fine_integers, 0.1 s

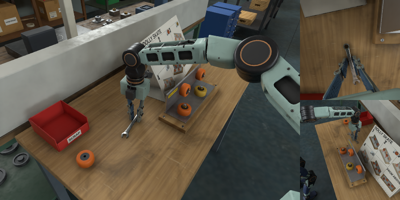R 587 -343 21, 0 0 -100, -99 12 0, 21. Camera 408 220 615, 16 -74 -65, -97 -25 5
58746,-34303,2142,-20806,23522,-1,2127

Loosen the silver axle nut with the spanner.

58753,-34298,2035,-20810,23518,2,26
